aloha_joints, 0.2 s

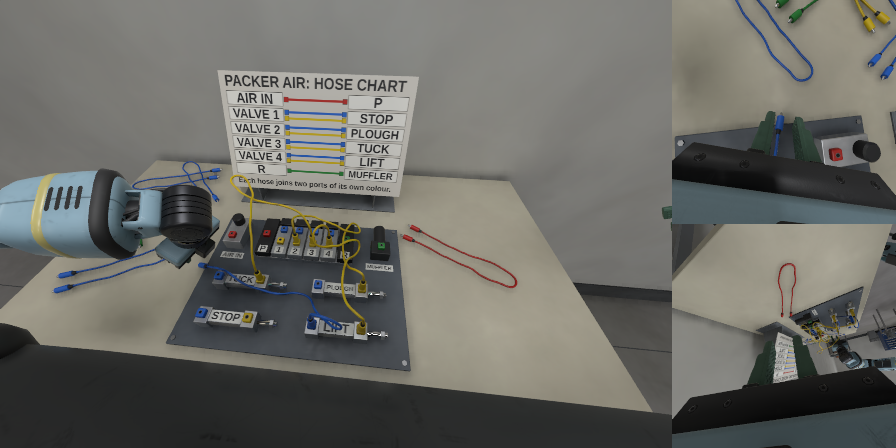R joints 103 84 -71 75 134 -88 -77, 464 -519 251, 26 70 -67, -94 35 0, 25. L joints 115 59 -110 124 60 -97 -41, 431 369 77, 16 49 -86, 95 -31 0, 25. Torso joints 435. Base. Head 5 50. Camera 175 7 522, 64 6 -76, 9 -100 0
[2.007, 1.033, -1.919, 2.157, 1.043, -1.700, -0.709, 0.23, 1.805, 1.474, -1.245, 1.303, 2.335, -1.538, -1.348, 0.23, 0.435, 0.000, 0.000, 0.000, 0.094, 0.870]

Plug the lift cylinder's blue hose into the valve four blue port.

[1.988, 1.030, -1.926, 2.149, 1.025, -1.686, -0.702, 0.23, 1.805, 1.474, -1.245, 1.302, 2.336, -1.538, -1.349, 0.23, 0.435, 0.000, 0.000, 0.000, 0.094, 0.870]
